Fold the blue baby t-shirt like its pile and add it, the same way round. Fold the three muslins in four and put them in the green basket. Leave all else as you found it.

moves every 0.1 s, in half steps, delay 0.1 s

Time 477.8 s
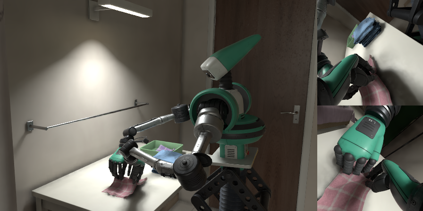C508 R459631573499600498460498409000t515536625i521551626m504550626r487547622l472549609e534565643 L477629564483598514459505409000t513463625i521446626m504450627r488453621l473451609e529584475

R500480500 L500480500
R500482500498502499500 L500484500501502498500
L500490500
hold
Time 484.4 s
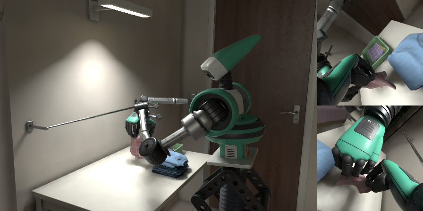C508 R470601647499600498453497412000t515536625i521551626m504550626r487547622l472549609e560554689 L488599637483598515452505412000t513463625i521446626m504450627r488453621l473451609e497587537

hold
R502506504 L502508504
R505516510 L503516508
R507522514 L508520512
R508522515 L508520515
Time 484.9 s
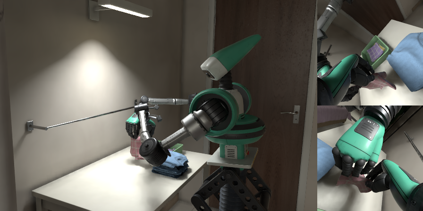C508 R470603648499600498453497412000t515536625i521551626m504550626r487547622l472549609e560555689 L488601639483598515452505412000t513463625i521446626m504450627r488453621l473451609e498588537

R510520516 L510520516
R511518518 L511520518
R513516522 L514518523
R515516526 L517516526
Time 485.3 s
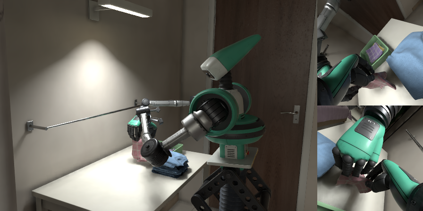C508 R472607652499600498453497412000t515536625i521551626m504550626r487547622l472549609e563557690 L490605642483598514452505412000t513463625i521446626m504450627r488453621l473451609e499589539

R519512530 L519512530
R522512533 L522510533
R525510535e527498515 L525510535
R527510536e528496517 L527508536
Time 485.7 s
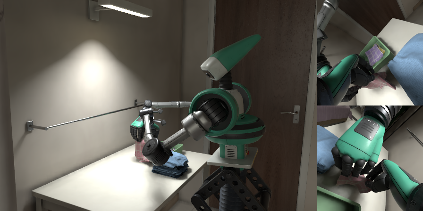C508 R477610658499600498453497412000t515536625i521551626m504550626r487547622l472549609e567558693 L495608649484598514452505412000t513463625i521446626m504450627r488453621l473451609e501590544

R528506538e529498515 L529506536
R530508539e529500515 L531506538
R530504539 L530504539
R532504539 L532506539
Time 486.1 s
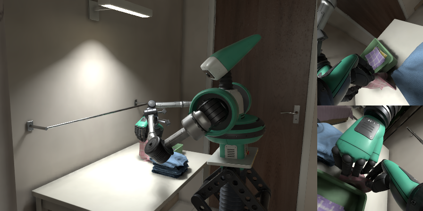C508 R483612666499600498453497412000t515536625i521551626m504550626r487547622l472549609e573558696 L501610657484598514452505412000t513463625i521446626m504450627r488453621l473451609e503590550

R532502539 L532502539
R532504539 L534504540
R531508540 L532506539
R530508542 L531506540
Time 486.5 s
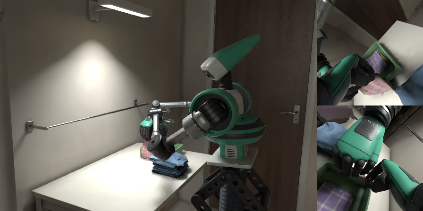C508 R489612674499600498453497412000t515536625i521551626m504550626r487547622l472549609e580558699 L507611665484598514452505412000t513463625i521446626m504450627r488453621l473451609e505589558

R530510542 L530508539e509488529
R528512541 L528510541503500500500e502480525
R527514539 L527512539e496478523
R525514538 L527514536503500500500e496478523
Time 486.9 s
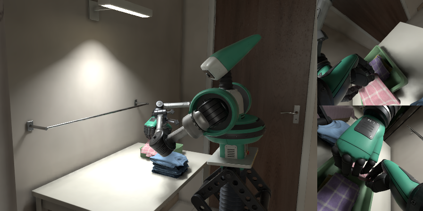C508 R496615683499600498453497412000t515536625i521551626m504550626r487547622l472549609e586558700 L514613673484598515453505412000t513463625i521446626m504450627r488453621l473451609e507587564

R524516537 L525516535504500498500e499478523
R522514535 L522514535e502476523
R522516533 L522516533504500498500e503478524
R522518533 L521518531e502480523
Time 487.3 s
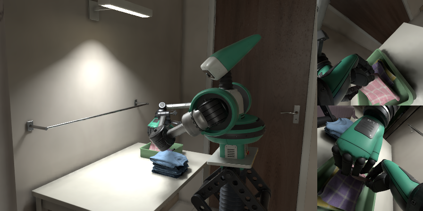C508 R501619691499600498453497412000t515536625i521551626m504550626r487547622l472549609e590559701 L519617682485597517453508412000t513463625i521446626m504450627r488453621l473451609e507581571

R518518531 L519518530503500500500e503480521
R516520527 L516518527504500498500e504480520
R515516526 L516516524e505480518
R514518523 L513516522504500498500e504484517
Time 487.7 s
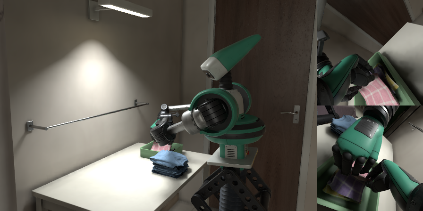C508 R504622697499600498453497412000t515536625i521551626m504550626r487547622l472549609e592559701 L522620687485597518453510412000t513463625i521446626m504450627r488453621l473451609e508577574

R513518519 L514516520e508490515
R511516518 L511516518504500498500e508492512
R510514516 L509514514e509494511
R509514514 L506514511503500500500e506496508
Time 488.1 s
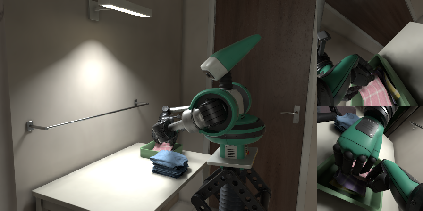C508 R507626701499600498453497412000t515536625i521551626m504550626r487547622l472549609e593560701 L525625692487597521453512413000t513463625i521446626m504450627r488453621l473451609e510574578

R505508507 L505508507
hold
hold
hold
hold
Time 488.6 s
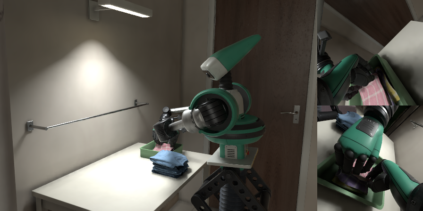C508 R508627702499600498453497412000t515536625i521551626m504550626r487547622l472549609e593561701 L526626693486597521453513413000t513463625i521446626m504450627r488453621l473451609e511574579

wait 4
R497490495 L498490493
R495480488 L495480488
R490474484 L492474485497500500500
R492474482 L490474484
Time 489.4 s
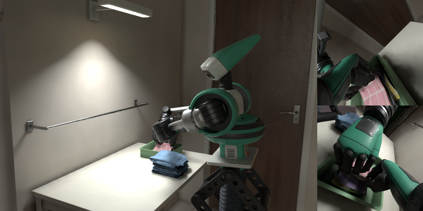C508 R507625701499600498453497412000t515536625i521551626m504550626r487547622l472549609e593560701 L525623691486597521453512413000t513463625i521446626m504450627r488453621l473451609e508573577

R490470481 L489472482
R489468480 L487468481499500502500e473476485
R487466478 L489466480496500502500e471462488
R487466478 L486464480496500502500e475466486
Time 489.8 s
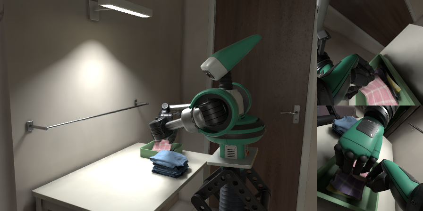C508 R505620697499600498453498412000t515536625i521551626m504550626r487547622l472549609e593559702 L523618688486597520453511413000t513463625i521446626m504450627r488453621l473451609e505571575

R486462477 L484462478496500502500e479476484
R484460476 L483460477e479478484
R481460476 L484460476496500502500e480482483
R480460474 L480458474496500502500e485490481
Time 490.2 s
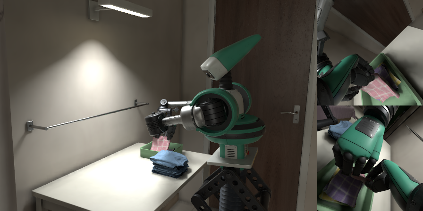C508 R501611692499600498453498412000t515536625i521551626m504550626r487547622l472549609e591556702 L519609682484597517453508412000t513463625i521446626m504450627r488453621l473451609e498564571

R480460472 L477460472
R477458469 L475460470497500500500
R473458464 L474458466
R470456461e474484496 L472456462
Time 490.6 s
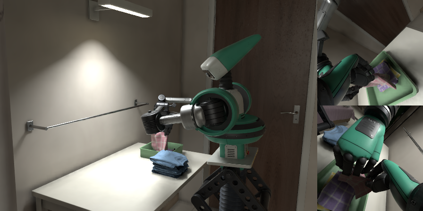C508 R497603686499600498453497412000t515536625i521551626m504550626r487547622l472549609e587554701 L515601677484597515453506412000t513463625i521446626m504450627r488453621l473451609e494561566

R470460458 L469460460
R469466457 L467468458
R466478454 L466478454
R466486451 L466488451497500500500
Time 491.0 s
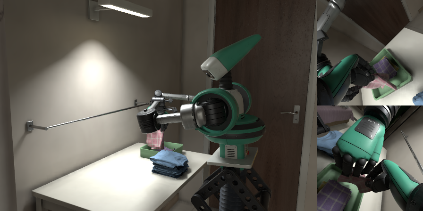C508 R490595677499600498453498412000t515536625i521551626m504550626r487547622l472549609e580552700 L508593668483597516452506412000t513463625i521446626m504450627r488453621l473451609e490559557

R464492447 L464494447
R464494444 L462494446
R461496442e459492483 L461496442
R460496439 L460496439
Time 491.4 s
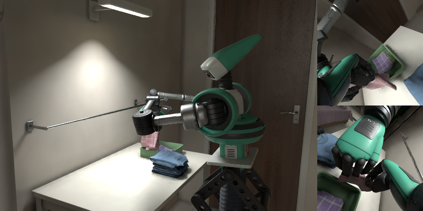C508 R483594668499600498453498412000t515536625i521551626m504550626r487547622l472549609e574552697 L501592659483597515453505412000t513463625i521446626m504450627r488453621l473451609e487559549

R462494437 L462496437
R463496436 L463498436
R466498436 L464500434
R467498434 L467500434
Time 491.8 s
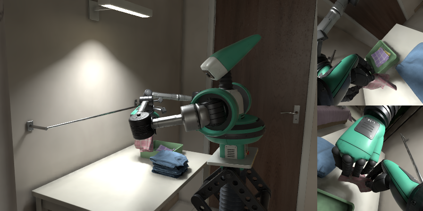C508 R474593653499600498453498412000t515536625i521551626m504550626r487547622l472549609e563552691 L492591644483597515452505412000t513463625i521446626m504450627r488453621l473451609e485560533

R470498434 L467500434
R471498432e461492471 L470500434
R471500432 L470498434
R470500434 L470500434
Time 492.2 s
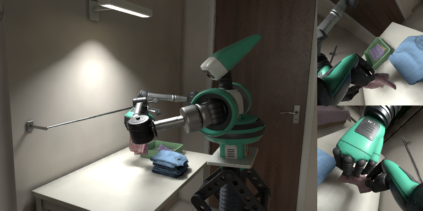C508 R467593640499600498453498412000t515536625i521551626m504550626r487547622l472549609e555551685 L485591630483597515452505412000t513463625i521446626m504450627r488453621l473451609e485561520

R470500434 L470500434
R472498435 L470500434
R474498435 L472500435
R476500436 L474500435
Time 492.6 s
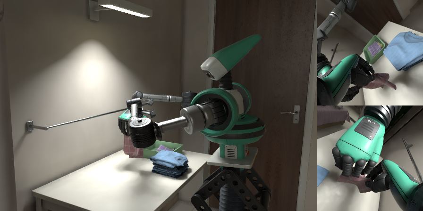C508 R461593628499600498453498412000t515536625i521551626m504550626r487547622l472549609e549551679 L479591618483597515452505412000t513463625i521446626m504450627r488453621l473451609e487561510

R475500438e469492460 L477498438
R476500439e470490458 L476498439e518486452
R482498439e476496461 L479502439
R486500437e476496461 L485502439
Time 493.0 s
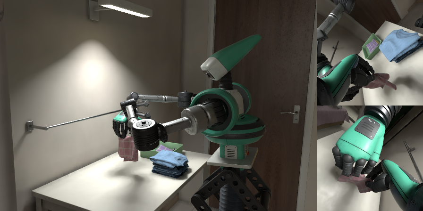C508 R455593613499600498453498412000t515536625i521551626m504550626r487547622l472549609e540550668 L473591604483597515452505412000t513463625i521446626m504450627r488453621l473451609e492558497

R491502437 L493504438
R497504436 L497502436
R501504438499500502500 L500504436
R504506440 L503506439
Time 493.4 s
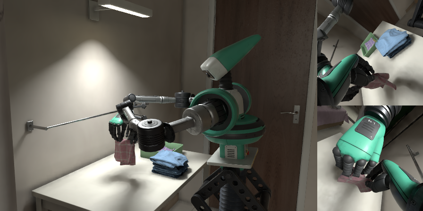C508 R454594602499600498453498412000t515536625i521551626m504550626r487547622l472549609e537549663 L472592592483597515452505412000t513463625i521446626m504450627r488453621l473451609e497557489

R506506444 L505506443
R506506447 L505506449
R505508451 L507508453
R507508456 L507508456
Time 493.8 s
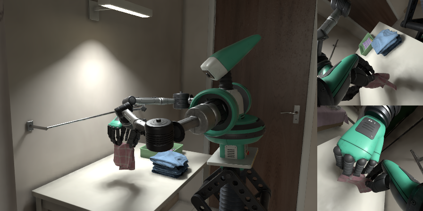C508 R454595589499600497453497412000t515536625i521551626m504550626r487547622l472549609e535550657 L472593580483597515452505412000t513463625i521446626m504450627r488453621l473451609e504554479

R507510458e493496481 L506510460
R507514464 L506514463
R506518468 L506520466
R508522470 L508522470
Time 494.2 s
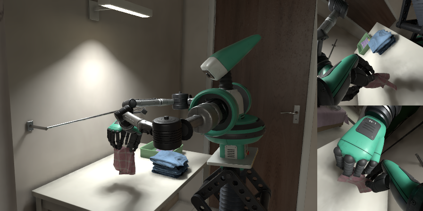C508 R455597581499600498453497412000t515536625i521551626m504550626r487547622l472549609e533550653 L473596571483597515452505412000t513463625i521446626m504450627r488453621l473451609e510550473

R508524473 L508522473
R508524475 L510524474
R508522478 L508524475
R507518480 L509520481
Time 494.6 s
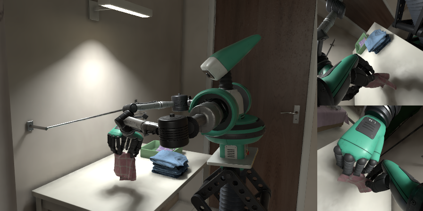C508 R457602575499600497453497412000t515536625i521551626m504550626r487547622l472549609e532552650 L475600565483597515453505412000t513463625i521446626m504450627r488453621l473451609e515548470

R505510488 L505512488
hold
R502500501 L500500500
hold
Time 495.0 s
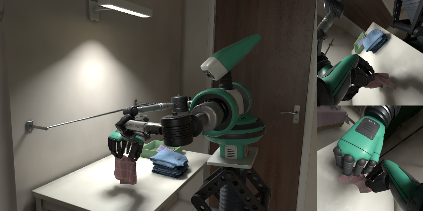C508 R458605572499600497453497412000t515536625i521551626m504550626r487547622l472549609e532553649 L476603563483597515453505412000t513463625i521446626m504450627r488453621l473451609e517547468

R500500500
hold
hold
hold
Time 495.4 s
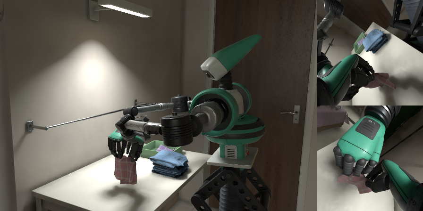C508 R458605572499600497453497412000t515536625i521551626m504550626r487547622l472549609e532553648 L476603563483597515453505412000t513463625i521446626m504450627r488453621l473451609e517547468

hold
hold
hold
hold
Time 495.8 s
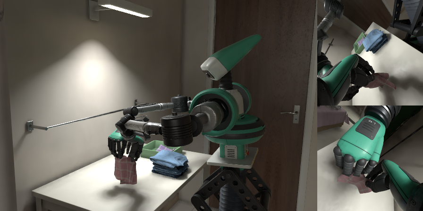C508 R458605572499600497453497412000t515536625i521551626m504550626r487547622l472549609e532553648 L476603563483597515453505412000t513463625i521446626m504450627r488453621l473451609e517547468

hold
hold
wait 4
R502510501 L502510501
R503522503 L503520503
